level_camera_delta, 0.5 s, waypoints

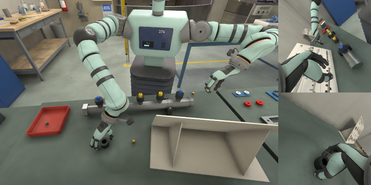R -145 510 265, 0 100 0, -74 0 -67, 49, tips 13 8 105, 20 70 105, 6 71 105. L 313 338 415, 0 100 0, 94 0 33, 25, tips 13 -21 105, 20 -58 106, 6 -58 106. Base. Camera 528, 0 65 76, 100 0 0

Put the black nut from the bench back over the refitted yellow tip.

R500500500500500500476t500513500i500487500m500487500 L501499500500499500499t500500500 B500500499
